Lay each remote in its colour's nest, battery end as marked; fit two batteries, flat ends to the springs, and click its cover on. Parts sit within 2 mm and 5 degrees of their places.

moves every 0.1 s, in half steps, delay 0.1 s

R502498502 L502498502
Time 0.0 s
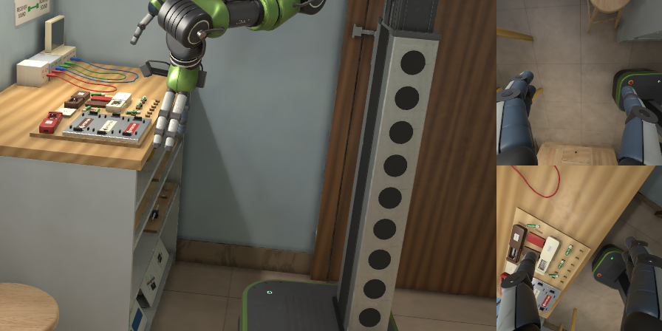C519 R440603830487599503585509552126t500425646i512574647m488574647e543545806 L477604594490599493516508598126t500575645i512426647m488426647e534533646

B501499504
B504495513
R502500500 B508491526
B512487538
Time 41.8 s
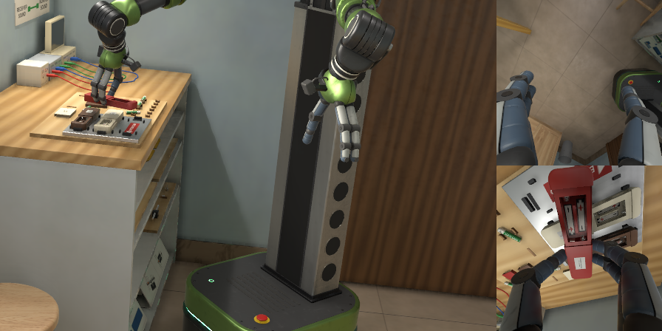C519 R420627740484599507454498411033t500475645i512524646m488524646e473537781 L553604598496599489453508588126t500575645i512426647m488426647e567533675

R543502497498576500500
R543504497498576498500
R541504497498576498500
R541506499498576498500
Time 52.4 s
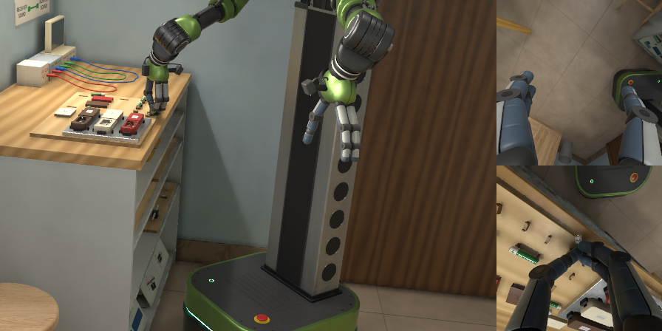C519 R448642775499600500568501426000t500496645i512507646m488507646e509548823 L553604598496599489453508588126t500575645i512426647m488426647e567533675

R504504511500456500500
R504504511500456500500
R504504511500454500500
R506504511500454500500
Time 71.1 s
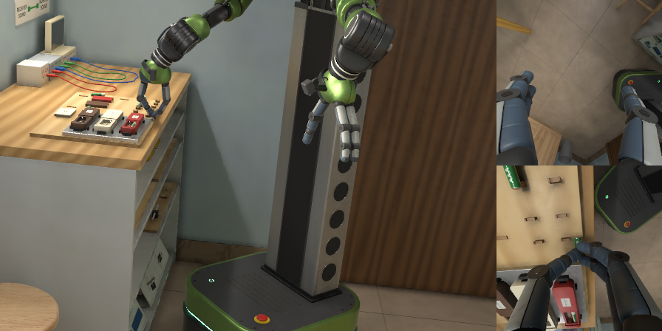C519 R449641764499600500600501494000t500495644i512505646m488505646e511547828 L553604598496599489453508588126t500575645i512426647m488426647e567533675

R506490499501500529500t500486502i500513501m500513501
R508492499501500531500t500490501
R509492497501500529500
R507494497501500520500t500498500
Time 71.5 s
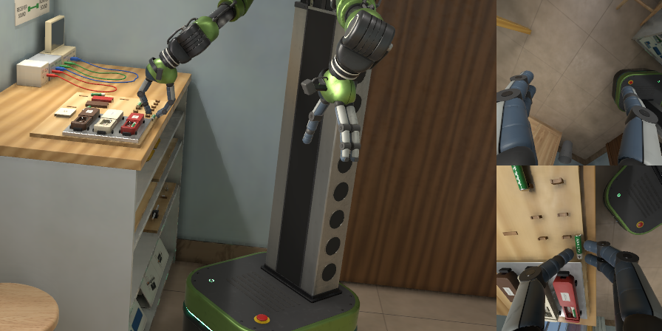C519 R449640764483598501598517495019t500481646i512517647m488517646e510547831 L553604598496599489453508588126t500575645i512426647m488426647e567533675

hold
hold
hold
hold
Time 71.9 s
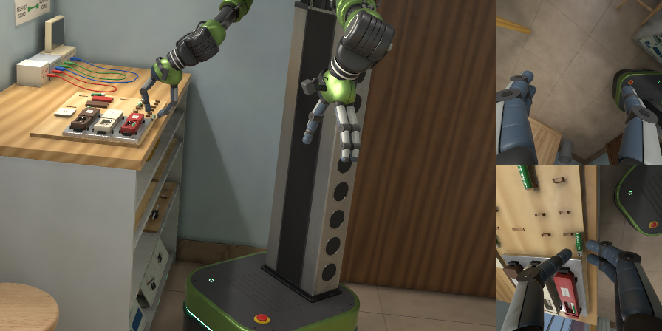C519 R450639763476597501597524495021t500480646i512518647m488518647e509547831 L553604598496599489453508588126t500575645i512426647m488426647e567533675

R500512500500498500500t500498500i500502500m500502500
R500524500
R500528500
R502522502
hold
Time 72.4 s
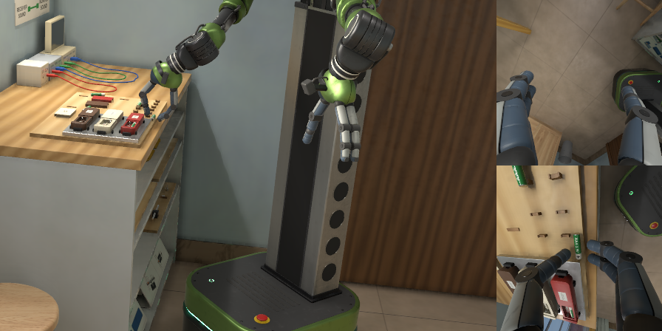C519 R450643763476597501597524495025t500479646i512520647m488520647e508547829 L553604598496599489453508588126t500575645i512426647m488426647e567533675

hold
hold
Rt500504500i500495500m500496500
Rt500505500i500494500m500495500
R500500502t500505500m500495500
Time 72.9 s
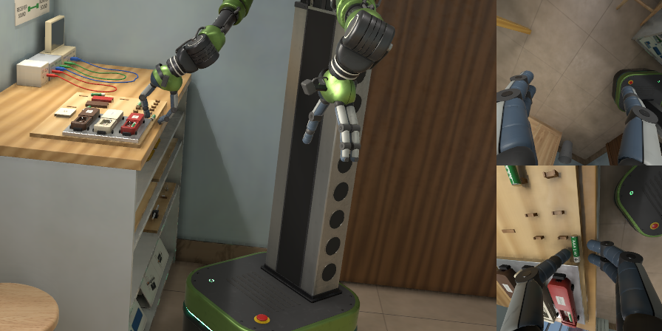C519 R450644763476597501597524495019t500481646i512517647m488518647e508547829 L553604598496599489453508588126t500575645i512426647m488426647e567533675

Rt500505500i500494500m500495500
Rt500505500i500494500m500495500
Rt500501500i500494500m500495500
Rt500499500i500494500m500495500
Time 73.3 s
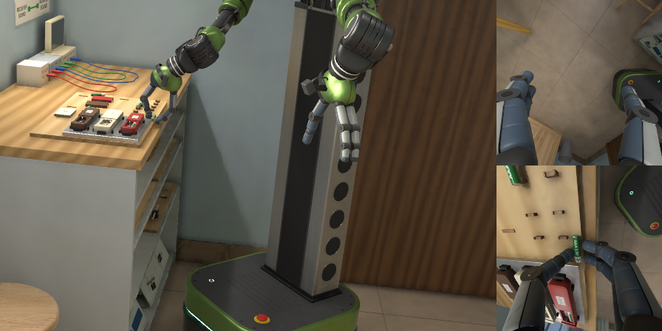C519 R450644763476597501597524495009t500486646i512512647m488513647e508547829 L553604598496599489453508588126t500575645i512426647m488426647e567533675

Ri500499500m500494500
Ri500500499m500494500
Rt500504499i500496498m500498499
Rt500507497i500493497m500496497
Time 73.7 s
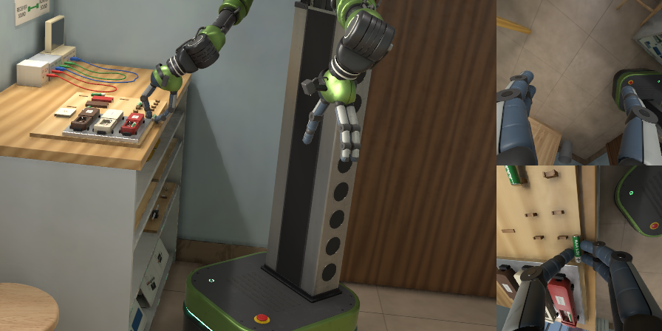C519 R450644763476597501597524496008t500484646i512510647m488509648e508547829 L553604598496599489453508588126t500575645i512426647m488426647e567533675

Rt500507498i500493498
Rt500506498m500495497
Rt500506498i500493498m500494498
R500498502t500507498i500492497m500493498
